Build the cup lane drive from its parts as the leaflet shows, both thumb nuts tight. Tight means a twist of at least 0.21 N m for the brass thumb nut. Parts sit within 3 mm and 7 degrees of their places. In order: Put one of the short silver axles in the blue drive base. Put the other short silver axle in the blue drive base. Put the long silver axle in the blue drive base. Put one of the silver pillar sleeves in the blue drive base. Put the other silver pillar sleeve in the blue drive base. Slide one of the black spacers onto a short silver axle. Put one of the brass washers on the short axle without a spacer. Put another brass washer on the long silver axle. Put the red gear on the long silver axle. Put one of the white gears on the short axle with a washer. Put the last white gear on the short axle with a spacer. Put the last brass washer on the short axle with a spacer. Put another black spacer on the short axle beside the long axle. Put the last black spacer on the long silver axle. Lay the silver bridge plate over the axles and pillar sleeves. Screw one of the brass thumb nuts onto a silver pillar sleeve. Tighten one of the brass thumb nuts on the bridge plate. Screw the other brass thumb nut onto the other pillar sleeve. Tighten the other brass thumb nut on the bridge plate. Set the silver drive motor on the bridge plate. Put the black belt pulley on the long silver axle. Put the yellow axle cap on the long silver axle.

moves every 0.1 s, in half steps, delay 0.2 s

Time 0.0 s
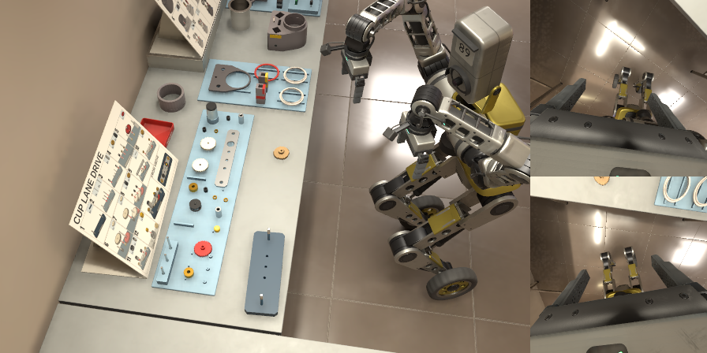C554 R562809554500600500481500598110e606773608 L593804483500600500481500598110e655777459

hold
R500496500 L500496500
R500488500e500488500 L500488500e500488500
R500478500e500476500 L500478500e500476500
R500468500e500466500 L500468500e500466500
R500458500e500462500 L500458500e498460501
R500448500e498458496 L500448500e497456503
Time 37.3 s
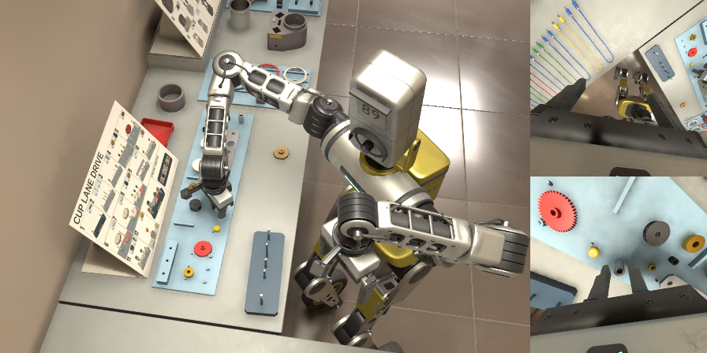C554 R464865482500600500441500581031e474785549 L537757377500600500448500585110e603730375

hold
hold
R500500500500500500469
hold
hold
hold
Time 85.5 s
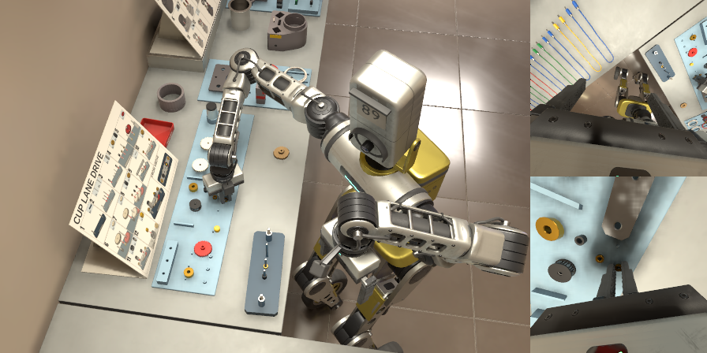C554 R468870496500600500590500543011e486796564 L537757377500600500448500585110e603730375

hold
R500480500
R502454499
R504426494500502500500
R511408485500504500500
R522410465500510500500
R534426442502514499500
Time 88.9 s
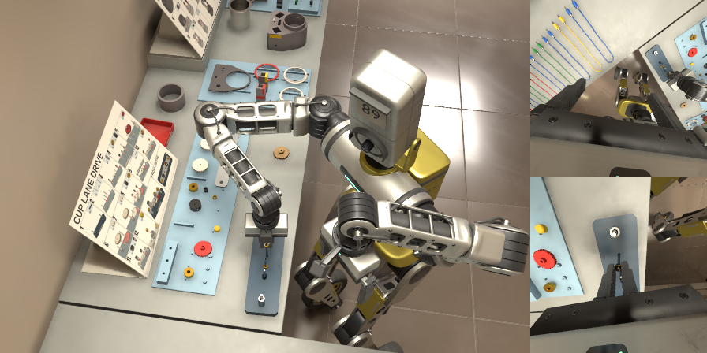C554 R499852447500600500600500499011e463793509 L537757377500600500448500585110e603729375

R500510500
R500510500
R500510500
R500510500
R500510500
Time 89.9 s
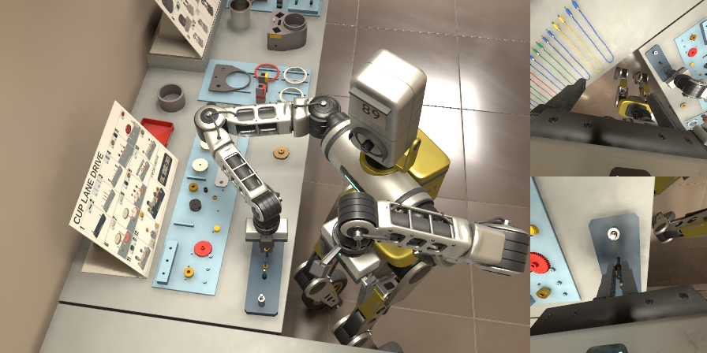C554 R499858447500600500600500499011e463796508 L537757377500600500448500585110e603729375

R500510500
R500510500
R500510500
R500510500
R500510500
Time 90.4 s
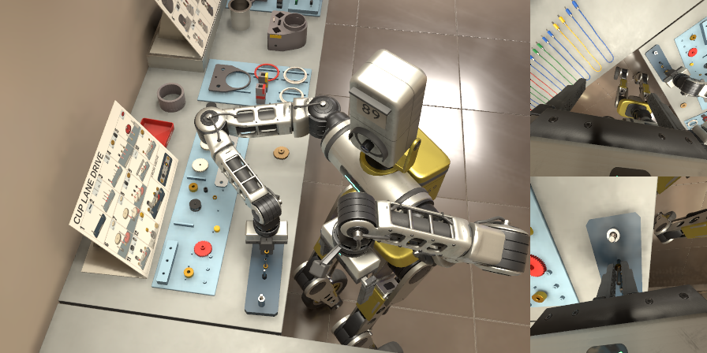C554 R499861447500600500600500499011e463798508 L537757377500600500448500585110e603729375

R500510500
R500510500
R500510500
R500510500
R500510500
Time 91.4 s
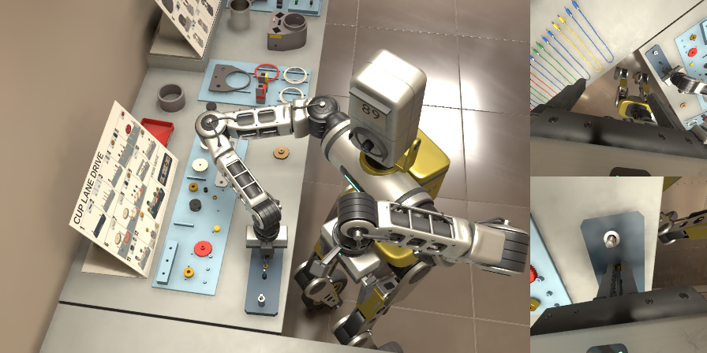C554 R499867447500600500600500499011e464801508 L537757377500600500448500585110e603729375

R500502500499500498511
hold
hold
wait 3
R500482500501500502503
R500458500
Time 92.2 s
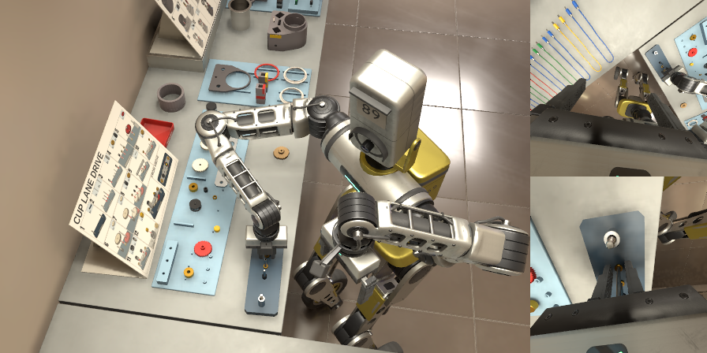C554 R499867447501600500600499499022e464802509 L537757377500600500448500585110e603729375

R500432500e496460502
R494416501e497448508 Le497506499
R476420504500502500500
R451436508
R424464511499502498500
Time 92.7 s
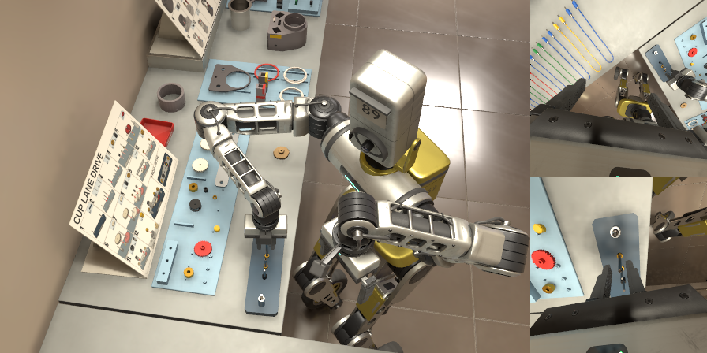C554 R498851447500600500600500499025e463793509 L537757377500600500448500585110e603730375

R406488514499504498500
R400498516500504500500
R400502516501504502500
R404510515
R410520513501502502500
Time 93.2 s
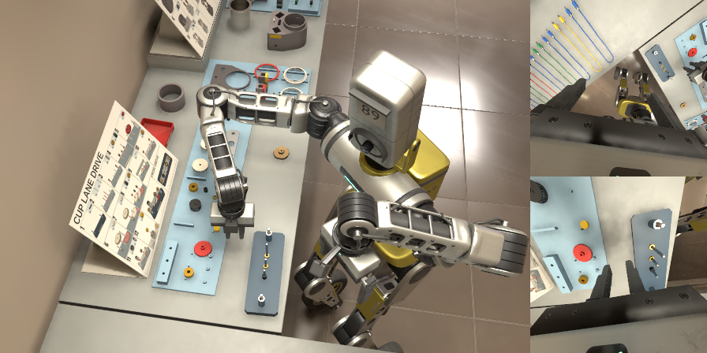C554 R472844451500600500600500495025e464790523 L537757377500600500448500585110e603730375

R429534511500504500500
R447544509
R466554506
R479558502e500516500
R491548499
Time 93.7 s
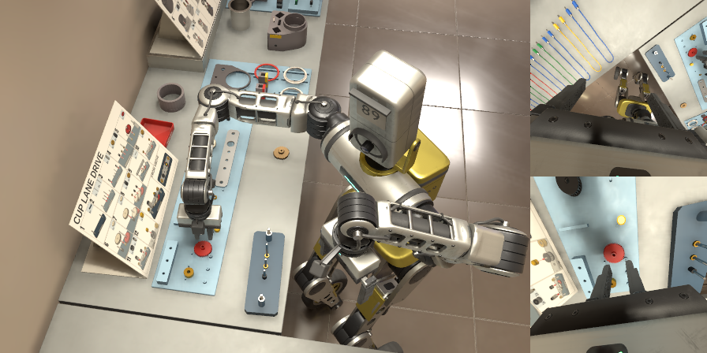C554 R454854454501600500600499493025e465795525 L537757377500600500448500585110e603730375

R496532500
R500516500
hold
hold
hold
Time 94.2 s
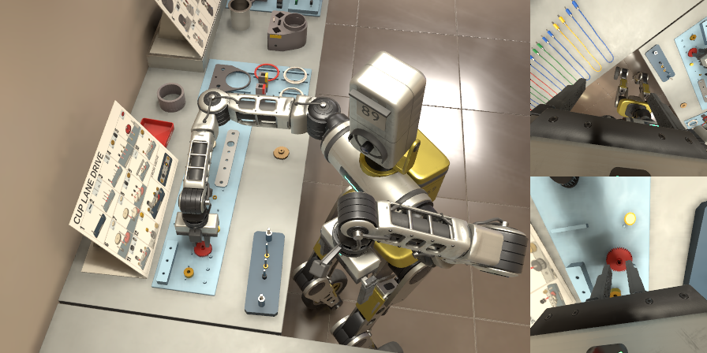C554 R453862454500600500600500493025e464797524 L537757377500600500448500585110e603730376

R501514502
R501526502
R501526502
R500520500
hold
hold
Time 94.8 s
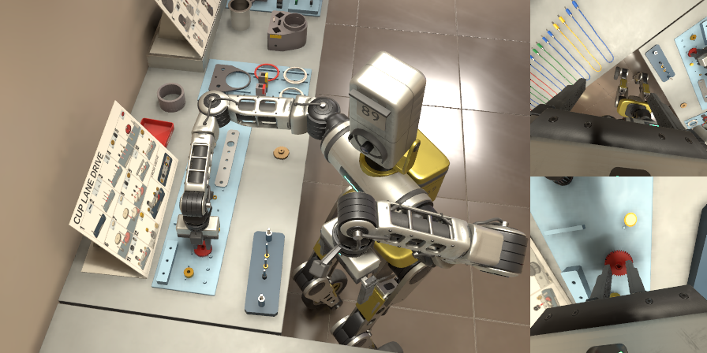C554 R453866454500600500600500493025e465799524 L537757377500600500448500585110e603730376

R500500500
hold
R500500500500500500474
hold
hold
hold
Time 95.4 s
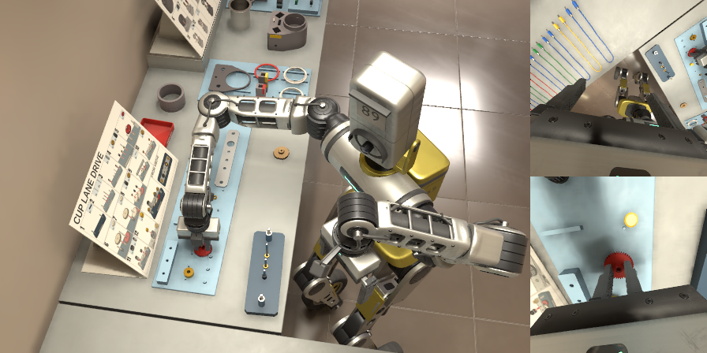C554 R453868454500600500600500493012e465799524 L537757377500600500448500585110e603730376

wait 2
R500478500
R502454499
R508428499
R518410497
R543410493500502500500
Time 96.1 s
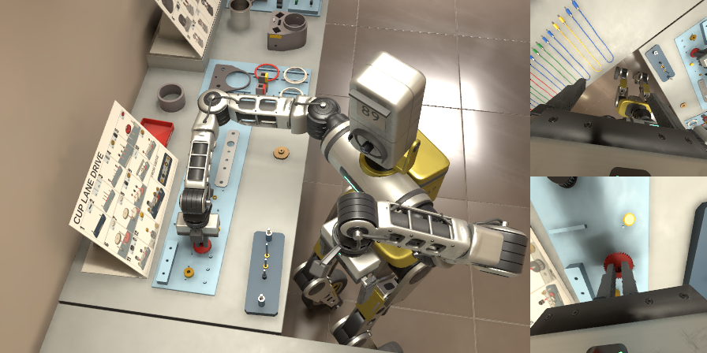C554 R454861454500600500600500493012e465797525 L537757377500600500448500585110e603730376

R568426491
R586456487502502499500
R600480484502502499500e495484474
R606494483e495484467
R606500483500502500500e495494457
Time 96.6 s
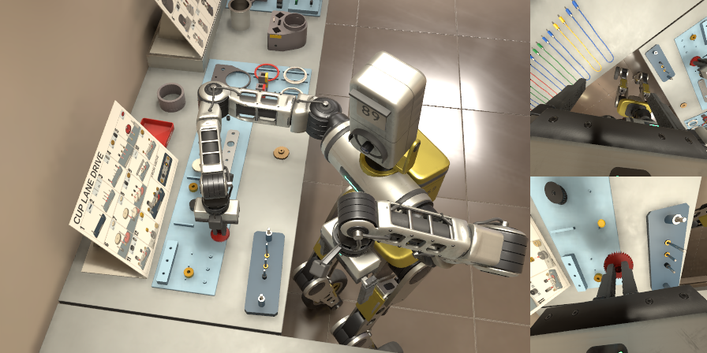C554 R471842451500600500600500491012e464790524 L537757377500600500448500585110e603730376

R598506484e496500450
R585510485499502498500
R559518490
R531522496
R513514499
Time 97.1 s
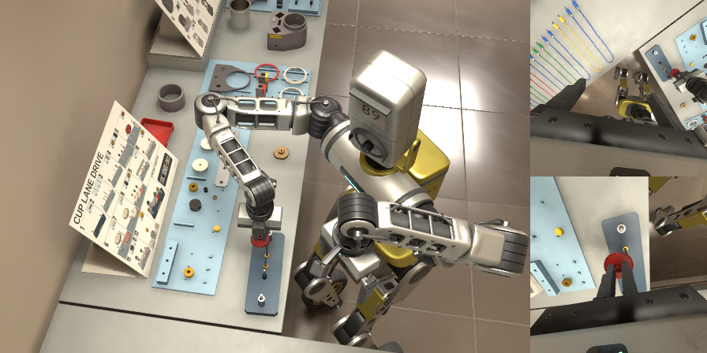C554 R497843447499600500599501490012e463788512 L537757377500600500448500585110e603730375

hold
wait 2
R497502499
R497504499
R500506500
R500510500
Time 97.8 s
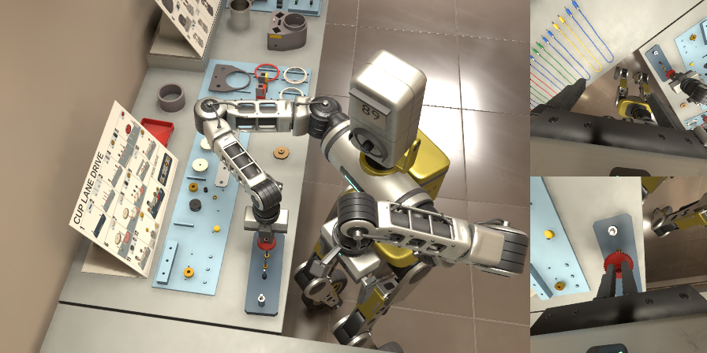C554 R499846447500600500599500490012e463789509 L537757377500600500448500585110e603730375

R500512500
R500510500
R501510502
R501510502
R500510500
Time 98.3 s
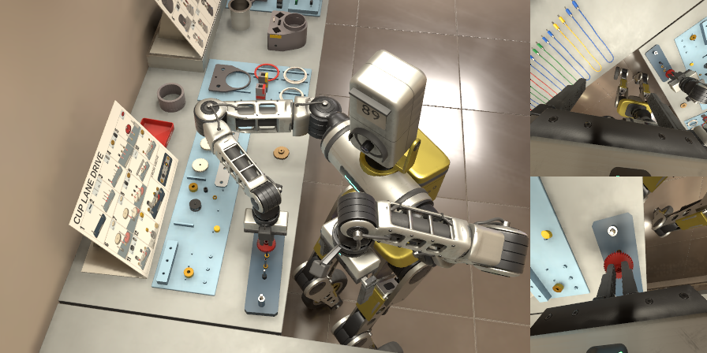C554 R499849447500600500599500490012e463791509 L537757377500600500448500585110e603730375

R499510498
R500510500
R502510499
R500510500
R500510500
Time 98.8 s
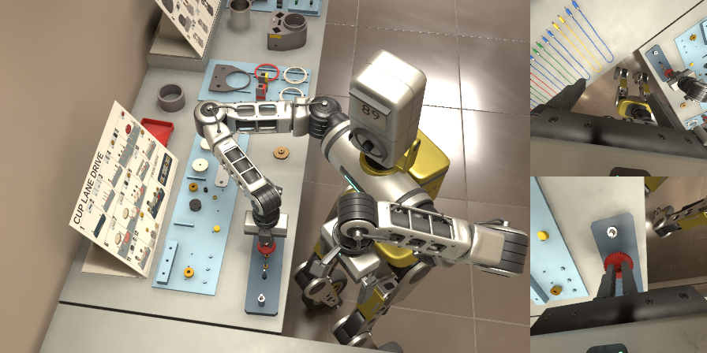C554 R499851447500600500599500490012e463793509 L537757377500600500448500585110e603730375

R500510500
R500510500
R500510500
R500510500
R500510500
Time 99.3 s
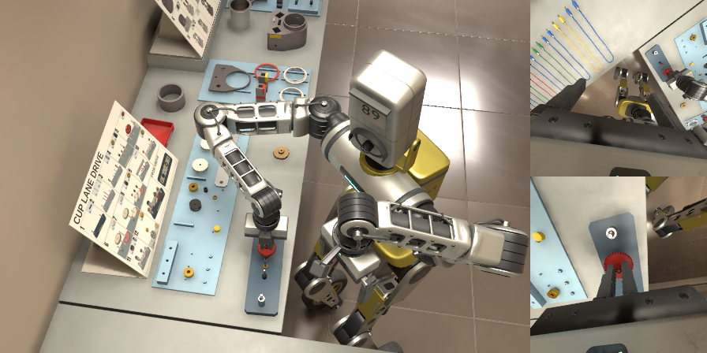C554 R499854447500600500599500490012e463794509 L537757377500600500448500585110e603730375

R500510500
R500510500
R500510500
R500510500
R500510500
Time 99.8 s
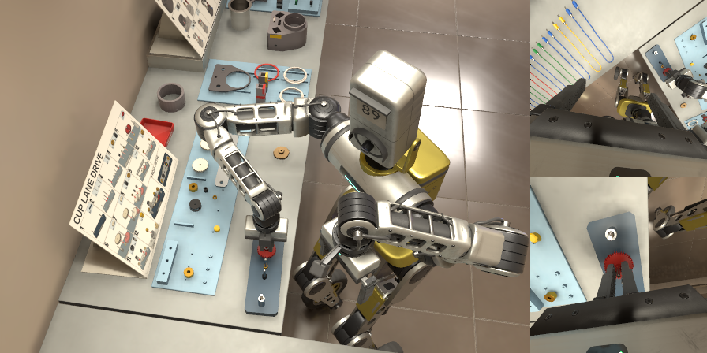C554 R499857447500600500599500490012e463796509 L537757377500600500448500585110e603730375

R500510500
R500510500
R500510500
R500510500
R500510500
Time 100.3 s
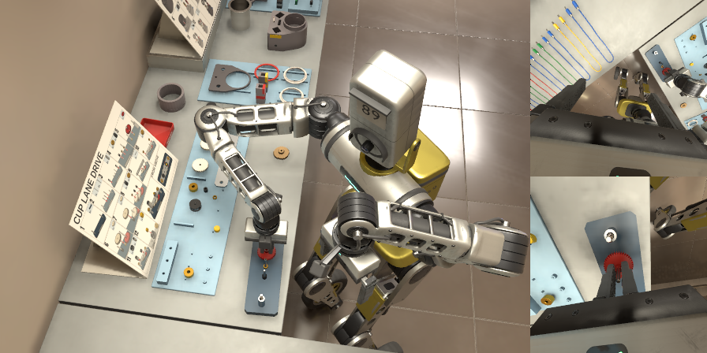C554 R499860447500600500599500490012e463797509 L537757377500600500448500585110e603730375

R500510500
R500510500
R500510500
R500508500
hold
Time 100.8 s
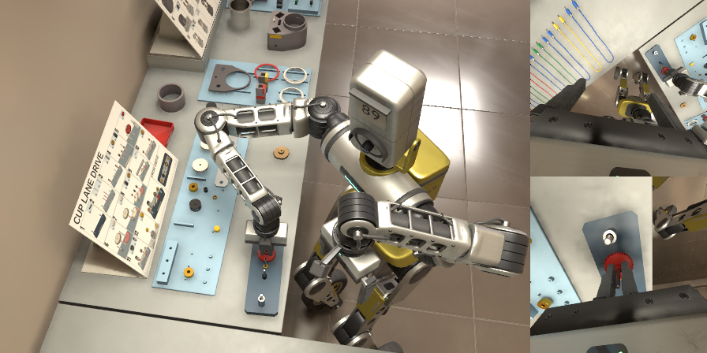C554 R499863447500600500599500490012e463799509 L537757377500600500448500585110e603730375

hold
R500500500502500499510
hold
hold
hold
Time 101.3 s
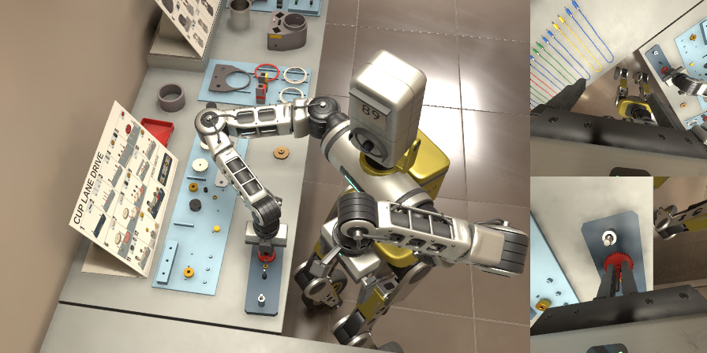C554 R499864447500600500599500490014e463799509 L537757377500600500448500585110e603730375

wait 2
R500478500500500500540
R500454500
R497426503e497456508
R493410514e500444520
R473432544
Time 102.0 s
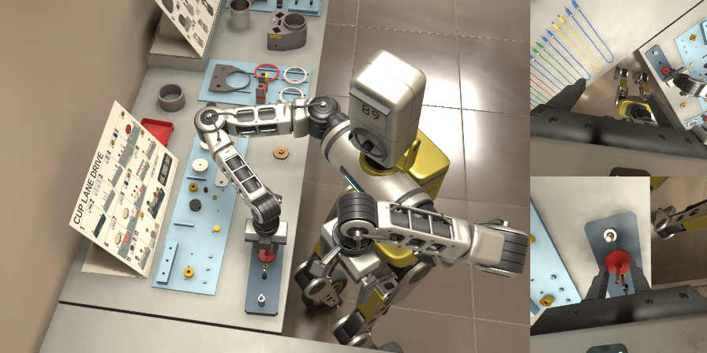C554 R499859447500600500599500490052e463797509 L537757377500600500448500585110e603730375

R452468575
R441490591
R439498591500498500500
R441500591
R442500592
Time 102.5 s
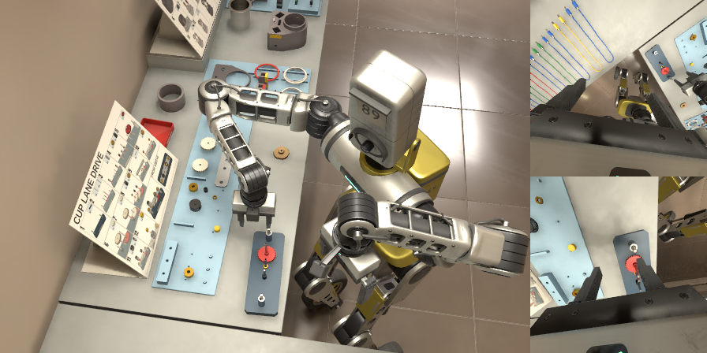C554 R490844461500600500599500490062e466789529 L537757377500600500448500585110e603730375

R440500593
R439500591500498500500
R441500591
R441500591
R440500593
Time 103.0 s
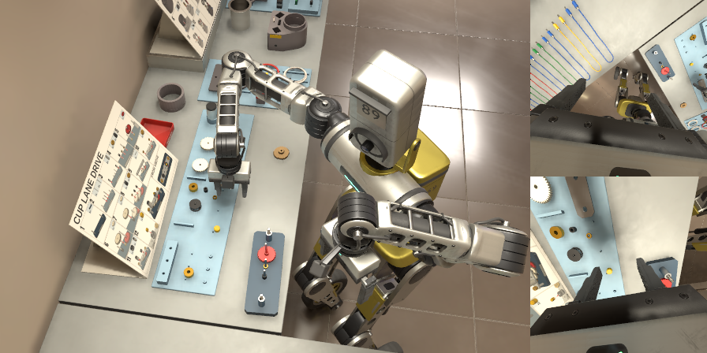C554 R471844489500600499600499491062e485791563 L537757377500600500448500585110e603730375

R440502593503498501500
R441506591
R444512587
R451526573
R463542557
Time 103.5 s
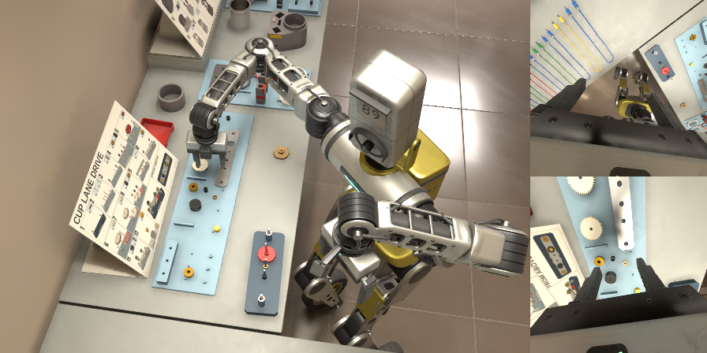C554 R457845512500600500600500492062e496792572 L537757377500600500448500585110e603730375

R474556537
R485562522
R491552510
R497538503
R501520502
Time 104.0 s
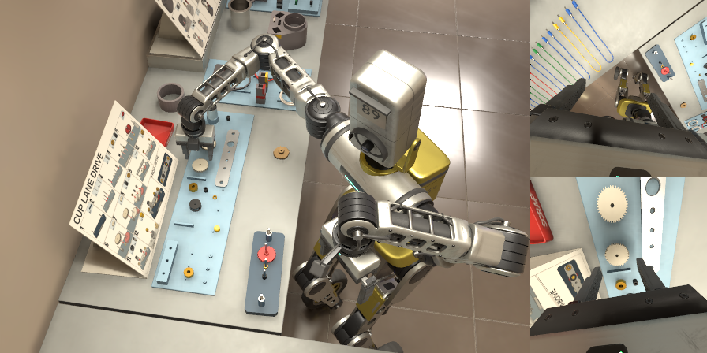C554 R447857527500600500600500492062e500792575 L537757377500600500448500585110e603730375

hold
R500500500
hold
hold
hold
R500512500500498500500
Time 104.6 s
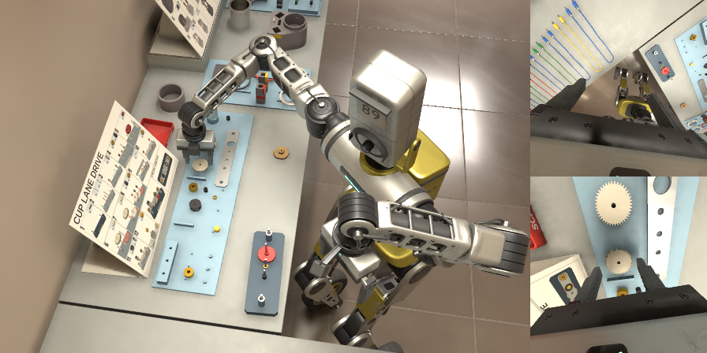C554 R447862527500600500600500492062e499792574 L537757377500600500448500585110e603730375

R501524502
R501526502
R501522502
hold
hold
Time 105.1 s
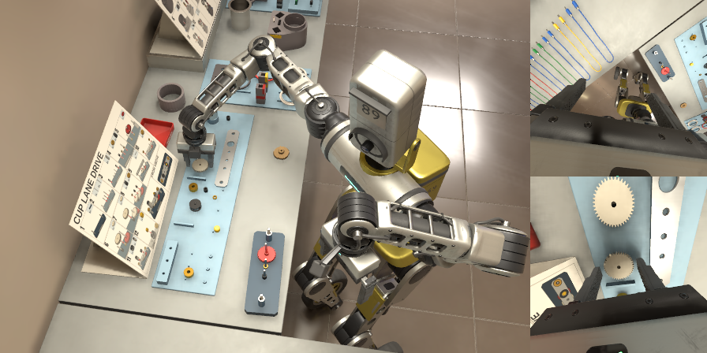C554 R447867527500600500600500493062e499792574 L537757377500600500448500585110e603730375

R499500498498500501500
hold
hold
R501500502500500500460
R501500502500500500460
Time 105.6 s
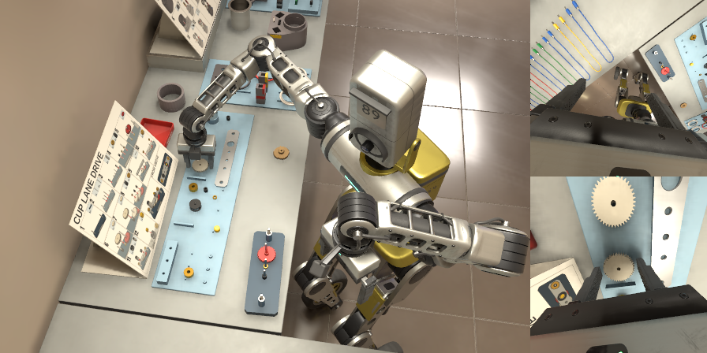C554 R447868527500600500600500493062e499793574 L537757377500600500448500585110e603730375

R500500500500500500460
R500500500500500500490
R500500500500500500490
R500500500500500500490
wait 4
R500480500
R499458498
R502432495
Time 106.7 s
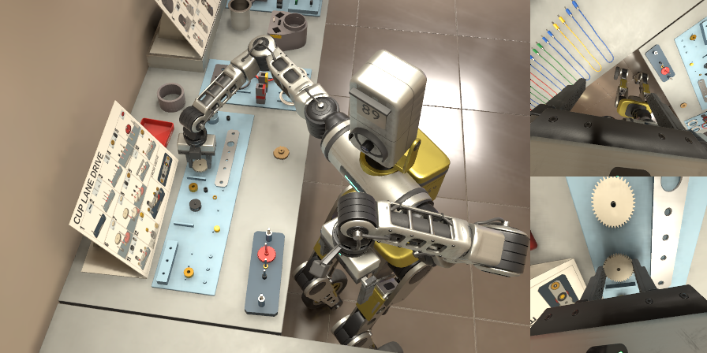C554 R447867528500600500600500493047e499792574 L537757377500600500448500585110e603730375

R509412485
R518412466
R530428448
R541454428
R547478417501502497500
